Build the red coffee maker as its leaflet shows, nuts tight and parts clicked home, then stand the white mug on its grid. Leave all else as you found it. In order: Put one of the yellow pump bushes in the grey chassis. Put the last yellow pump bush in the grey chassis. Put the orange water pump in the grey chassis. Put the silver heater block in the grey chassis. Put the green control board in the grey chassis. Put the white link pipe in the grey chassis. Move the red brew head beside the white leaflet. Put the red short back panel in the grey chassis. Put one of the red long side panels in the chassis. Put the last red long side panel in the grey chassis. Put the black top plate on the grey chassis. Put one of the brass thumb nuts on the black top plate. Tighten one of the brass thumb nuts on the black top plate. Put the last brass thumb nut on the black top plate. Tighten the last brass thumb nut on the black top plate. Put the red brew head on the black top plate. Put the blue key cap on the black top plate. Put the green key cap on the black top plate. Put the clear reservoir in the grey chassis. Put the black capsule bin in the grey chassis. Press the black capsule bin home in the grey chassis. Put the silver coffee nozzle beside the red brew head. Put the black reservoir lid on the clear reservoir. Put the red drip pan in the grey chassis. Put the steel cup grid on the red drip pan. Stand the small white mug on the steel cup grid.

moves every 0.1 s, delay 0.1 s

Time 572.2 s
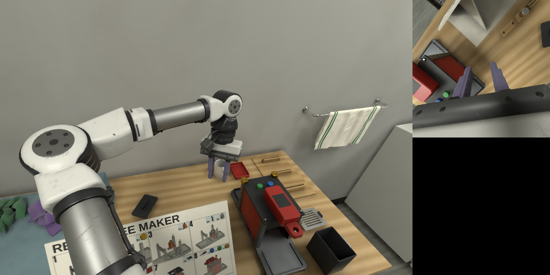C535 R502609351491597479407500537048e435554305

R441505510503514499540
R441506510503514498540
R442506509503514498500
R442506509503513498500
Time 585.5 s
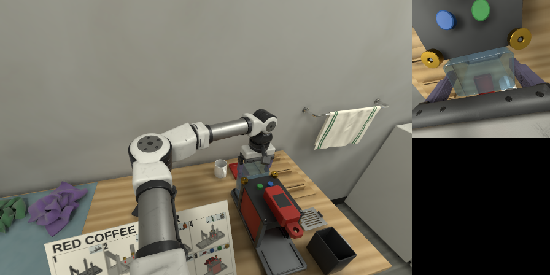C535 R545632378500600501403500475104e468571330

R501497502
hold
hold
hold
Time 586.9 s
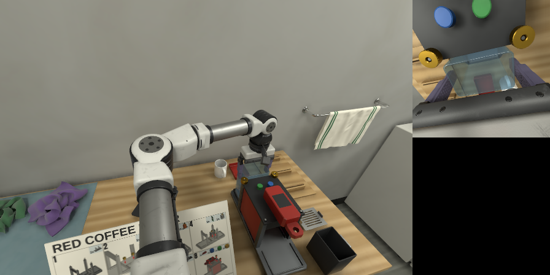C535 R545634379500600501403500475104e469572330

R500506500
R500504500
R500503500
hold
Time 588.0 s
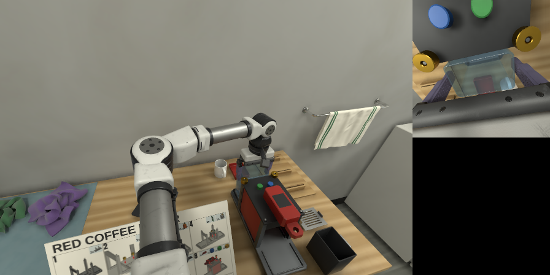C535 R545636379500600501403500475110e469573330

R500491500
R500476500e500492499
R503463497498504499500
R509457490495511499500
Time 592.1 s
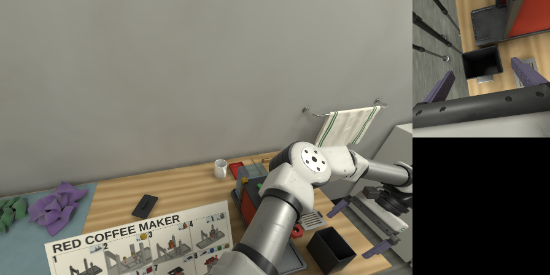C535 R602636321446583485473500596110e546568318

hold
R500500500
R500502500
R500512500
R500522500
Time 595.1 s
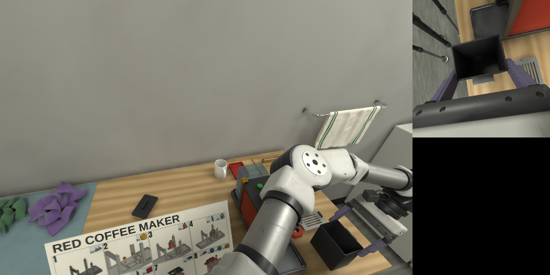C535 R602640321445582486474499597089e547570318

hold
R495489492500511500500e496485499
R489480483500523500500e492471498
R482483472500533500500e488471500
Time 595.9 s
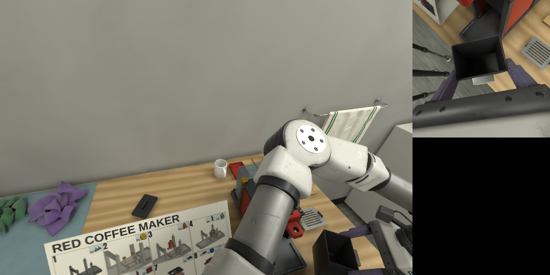C535 R590633305449582525543499591089e541555317

R458501485499542501500e469487511
R456503492499541501500e461497517
R457506497499539501500e456510522
R467513505499530501500e461515520
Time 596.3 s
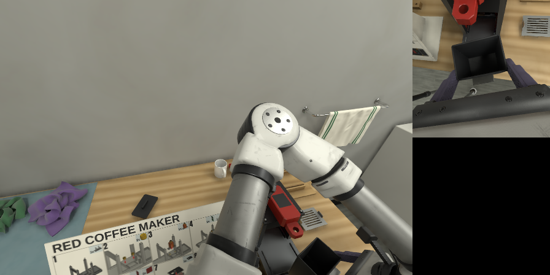C535 R572634299474582551588498547089e527549322

R479520515500518501500
R487517523500508501500
R491508526
R493502524
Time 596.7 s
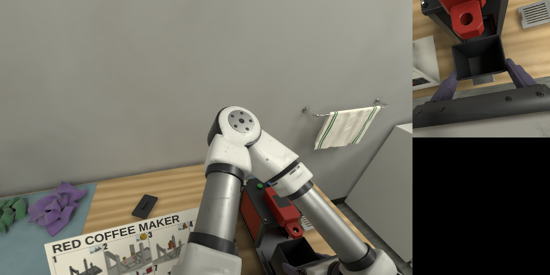C535 R564641306486582555597500525089e513554328

R495501520e480506505
R498501511e487509505
hold
R500499500
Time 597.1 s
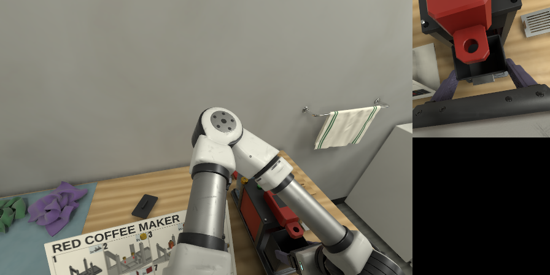C535 R562642313486582555597500525089e505555330

hold
hold
R501501501
R501503502
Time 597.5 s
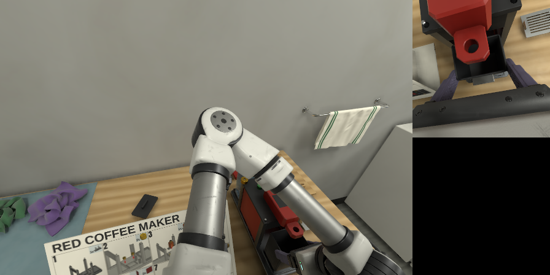C535 R562642313486582555597500525089e505555330

R501504502
R500503502
R499502506
R497501511
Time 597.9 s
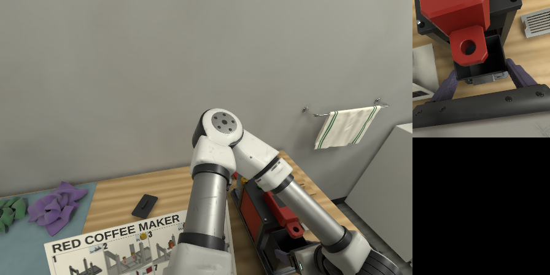C535 R562643314486582555597500525089e505556330

R496500514
R496499514
R498500508
R499502506502501500500
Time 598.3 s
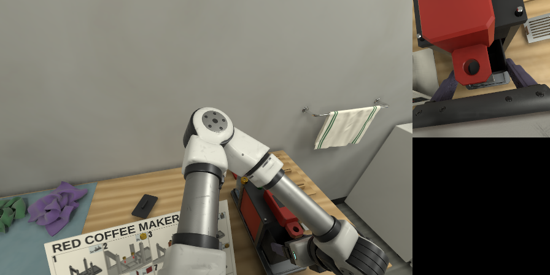C535 R561643319486583554597500526090e500555330

hold
R499501504503501500500
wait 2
R499502504502501500520
hold
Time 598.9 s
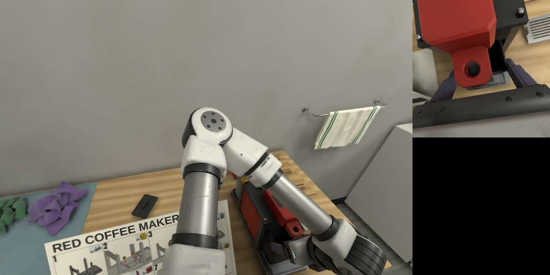C535 R561643319486583554597499526089e500556331

hold
hold
hold
hold
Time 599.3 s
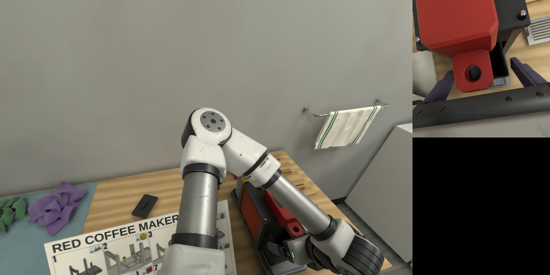C535 R561644320486583555597499526110e499556330

R501499495
R503501488
R505502480
R506502475
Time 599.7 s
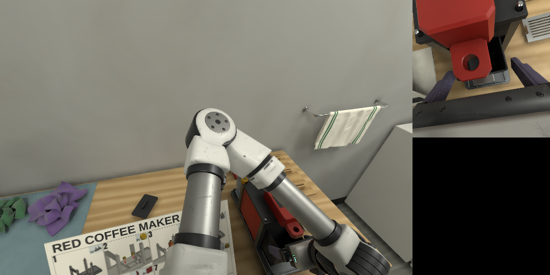C535 R561644317487582555597499525110e501556330

R505502479
R503501490
hold
hold
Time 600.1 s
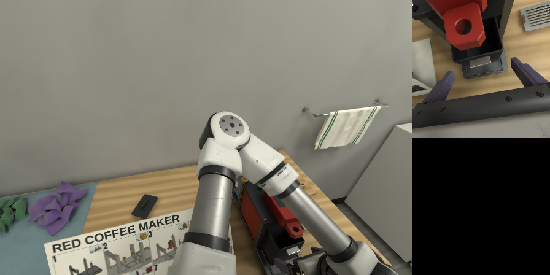C535 R563645310487582555597499525110e509558330

R500510499509500503460
R500519498518501505460
R501523498520501505460
R500521500518500504500e550518487
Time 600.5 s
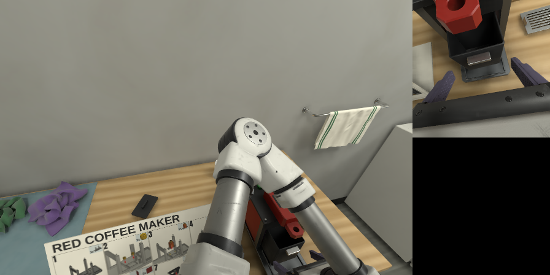C535 R563650309483571568597499524110e519560329

R497514507511500502500e527508491
R496508513504501501465
R496503515
R497501513499500500500
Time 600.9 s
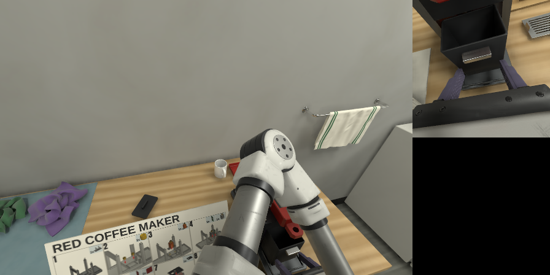C535 R562656313482561577597499524070e532565325

R497500513
R497500513
R496500513
R497500513
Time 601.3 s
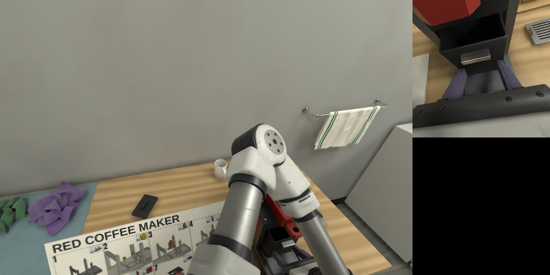C535 R561656319481561577597499524060e527563327

R497500513
R497500513
R497500512
R497500512
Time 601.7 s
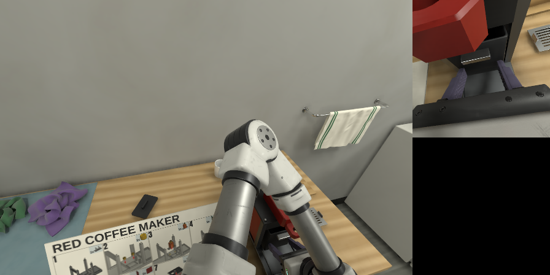C535 R559656325482561577597499524060e522561328

R497499510
R498500507
hold
R500500500
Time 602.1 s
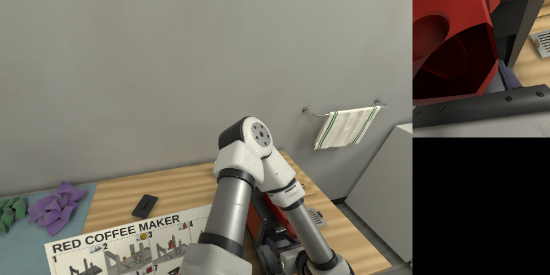C535 R558656328481561577597499524060e520559328

R502500494
R503500489
R502500491
hold
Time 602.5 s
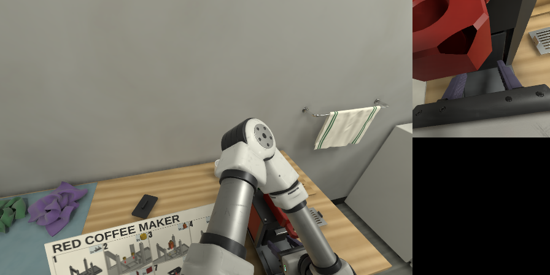C535 R559656325482561577597499524060e522560328

hold
R500500500
R501499498500500500478
R504491486
R507482473
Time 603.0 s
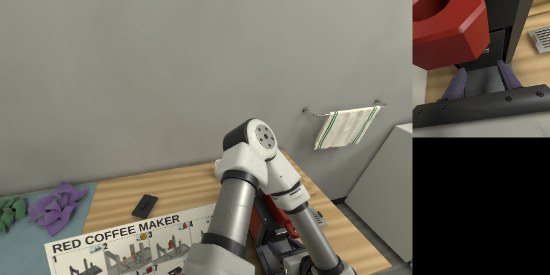C535 R560655324481561577597499524060e522560328

R509473465
R509465464
R505454478499498500500
R501446492498496499500
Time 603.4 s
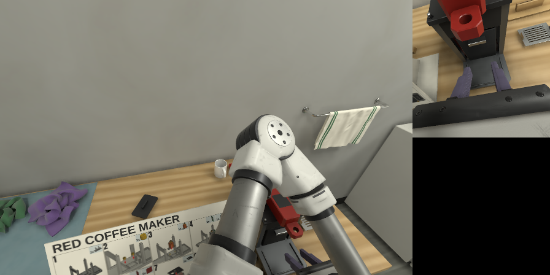C535 R563639309481562576597499524038e527553323

R496443499495491498500
R491444501492487498500e458470497
R481448504491485497500e449476499
R469455507492484496500e441494506
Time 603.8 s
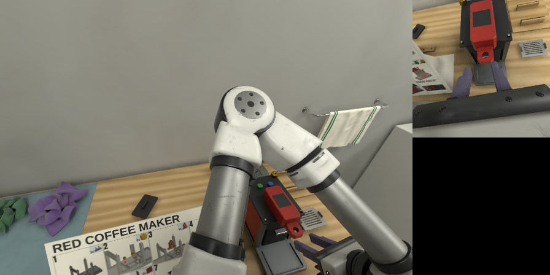C535 R560618309474569568593499537038e515541322

R456466511492484496500e432505508
R448478513491484496500e425507502
R444486514492484495500
R443491514493484495500e420503483
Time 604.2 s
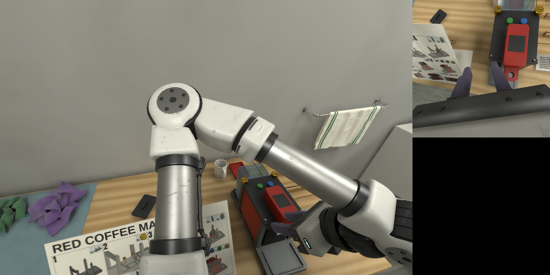C535 R541605313465579551582499558038e487541323

R442494514493484494500e421507475
R443494513493484494500e423516471
R444494514493484494500e428516464
R444494514494485493500e434512454
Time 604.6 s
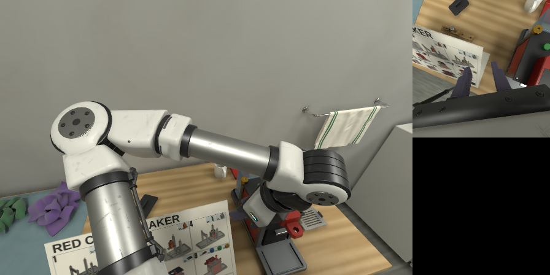C535 R516601319463587534566499575038e452545314

R445493514495485493500e441503444
R445493513495485492500e451508444
R445493514495484492500e460505443
R446494515496484492500e468505447
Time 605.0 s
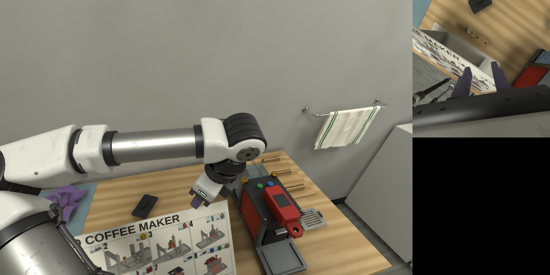C535 R489598325469594516544499590038e422550285

R446494514497485492500e475510454
R446497514497485491500e481504454
R448508515497485491500e485506461
R453520513498485492500
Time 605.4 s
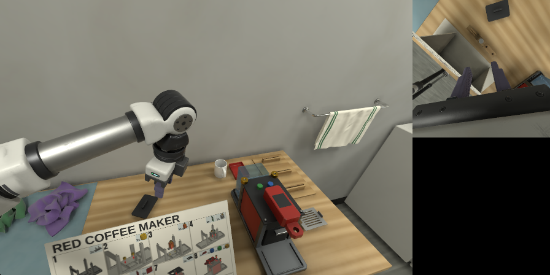C535 R466598332480598505523500597038e414553266

R466537510499485492500
R480550507499485491500
R493557503500485490500
R500558501501486491500
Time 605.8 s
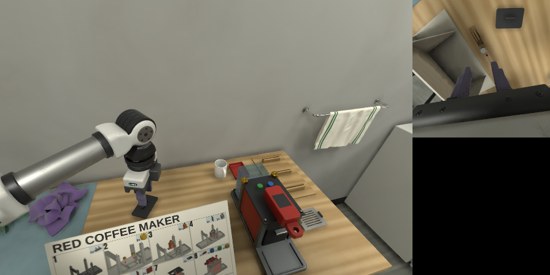C535 R455618334493600500500500600038e408567260

R502555499501490494500
R502549499500495497500
R501540500
R501531500
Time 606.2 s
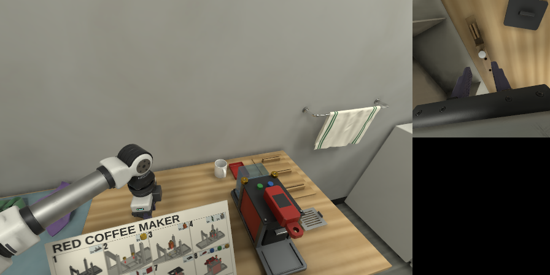C535 R455638334499600500490500600038e407577258

R501517500
R500505500
R500500500
hold
hold
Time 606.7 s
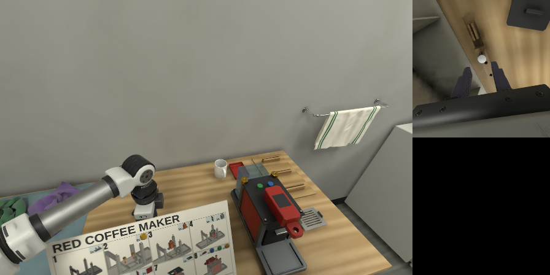C535 R456644334499600500490500600038e406581259

Re500490499
Re501479500
Re502475501
Re502481501
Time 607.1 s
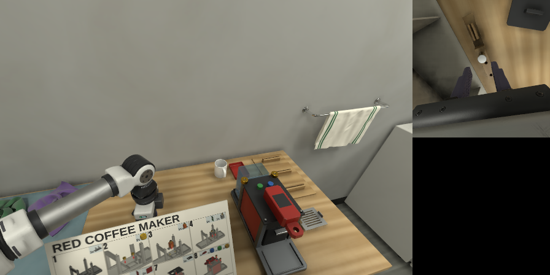C535 R456644334499600500490500600038e407577259

hold
hold
hold
R500511500
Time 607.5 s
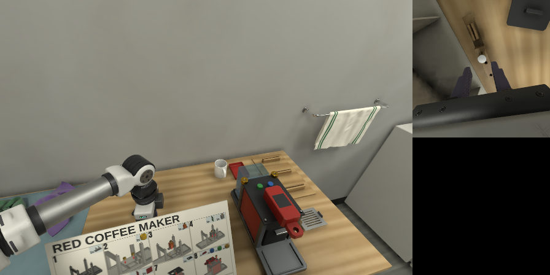C535 R456644334499600500490500600038e407572259

R500523501
R500526501
R499522501
R499517500501500500500
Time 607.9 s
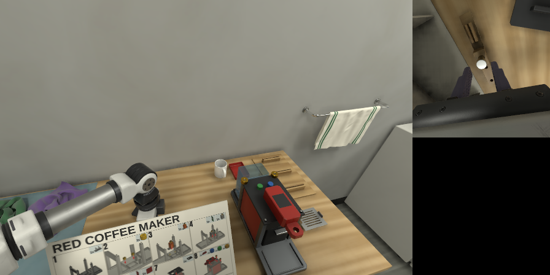C535 R455654335499600500490500600038e407577261

R500514500
R500508500
R500503500
hold
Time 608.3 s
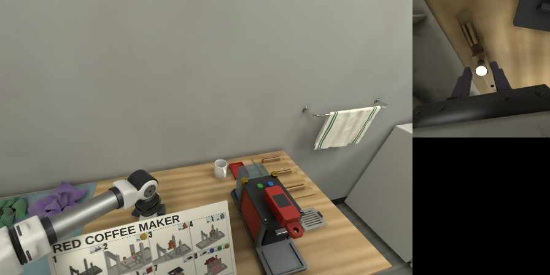C535 R455658335499600501490499600038e407579261

hold
R500500500500500500462
hold
hold
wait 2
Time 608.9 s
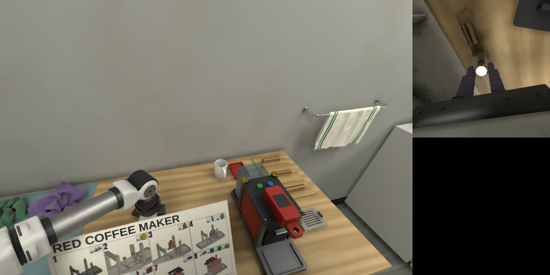C535 R455658335499600501490499600021e407579261

hold
R500498500
R500493500
R500486500
R500480500
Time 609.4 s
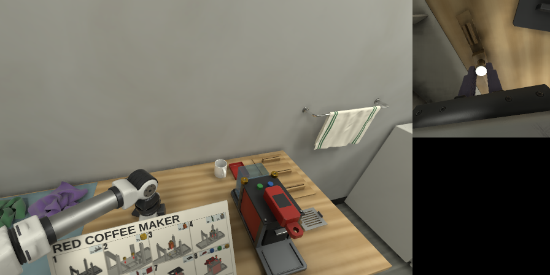C535 R455656335499600501491499600020e407578261

R500478500
R500486500
hold
hold
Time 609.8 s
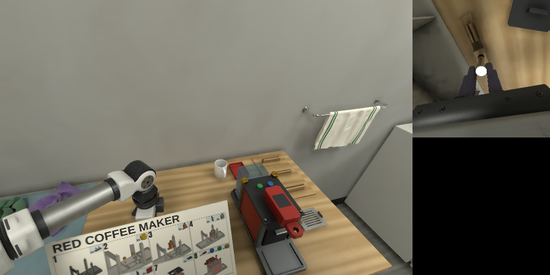C535 R455649335499600501490499600020e407574260

hold
hold
R500482500
R502464501
R513455501500503500500
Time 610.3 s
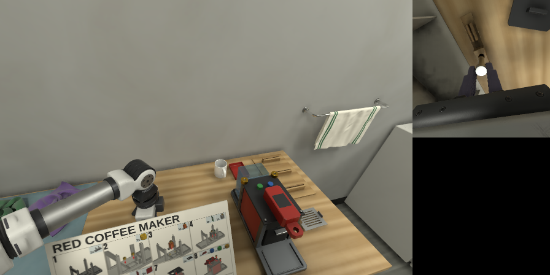C535 R455646335499600501490499600020e407573259

R526455501500508500500
R540462503500515500500
R550471504499520500500
R555477504499522500500
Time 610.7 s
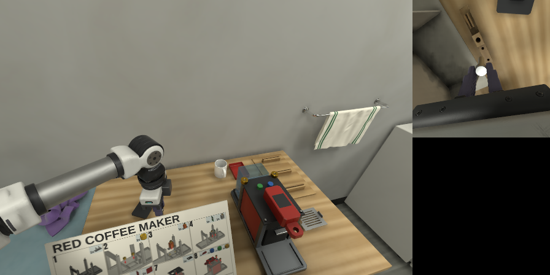C535 R466627336499600502503498600020e410563264

R556478504500522499500
R556477504500522499500
R555477504500522499500
R555477502500522500500
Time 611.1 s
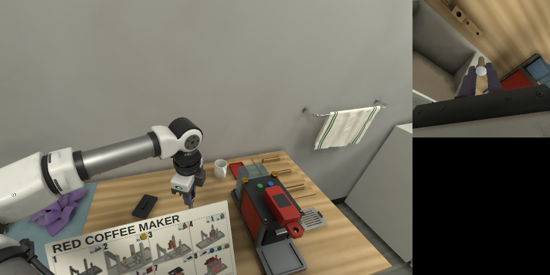C535 R490617338500600501535499594020e418558283

R555477498500523500500
R555477492500523500500
R553477486500522499500
R552477481500522499500
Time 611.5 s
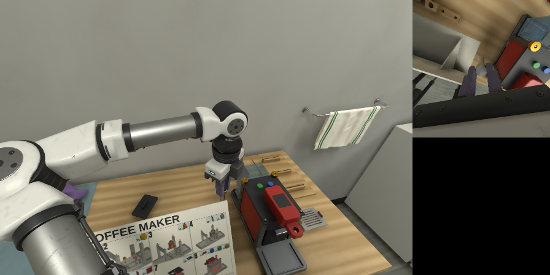C535 R517606336500600501568500574020e435552304

R552477479500522500500
R552477479499522500500
R552478479499522500500e546499530
R552479479500522499500e550506531
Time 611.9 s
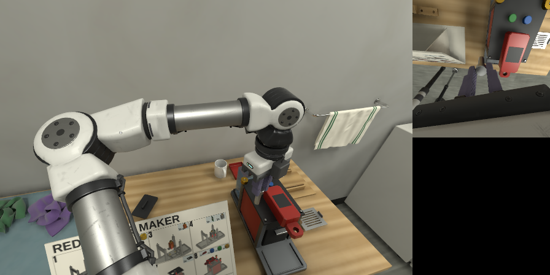C535 R537597328500600500586500551020e448548313

R550484479500521499500e550502525
R539504483500513500500
R526526489500505500500
R512535495
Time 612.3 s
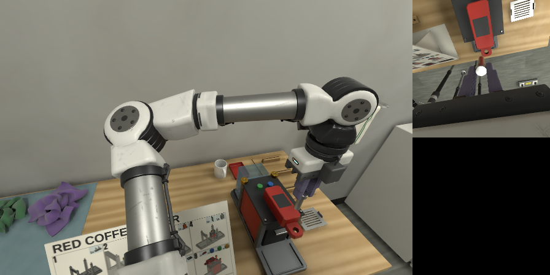C535 R558592319500600500597500525020e468549323

R503533499
R500527500
R499521500
R500511500
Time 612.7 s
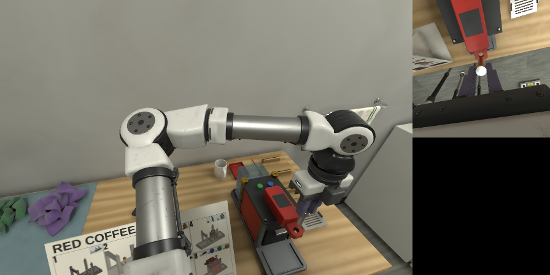C535 R561607318500600500597500524020e471555327

R500503500
R500500500
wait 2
R499501500
R498503499
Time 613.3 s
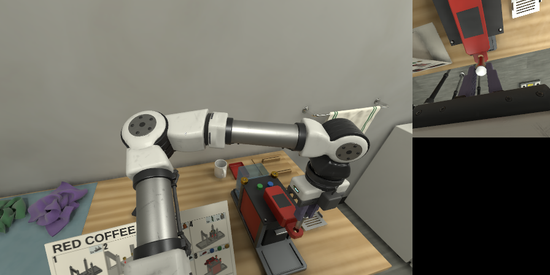C535 R561609318500600500597500524020e471556327

R499506499
R500508500
R500508500
R500507499
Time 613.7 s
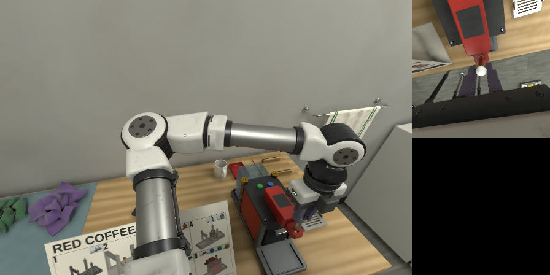C535 R561612318500600500597500524020e470557327

R500504500
hold
R500500500
hold
R500502500
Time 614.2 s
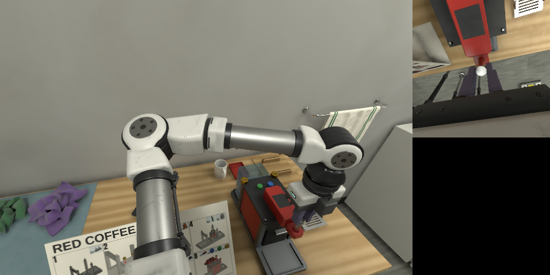C535 R561613318500600500597500524020e470558327

R500509500
R500518500
R500522500
R500521500
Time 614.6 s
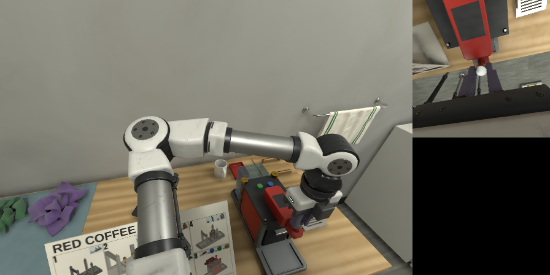C535 R561619318500600500597500524020e470559328

R500514500
R500507500
hold
hold
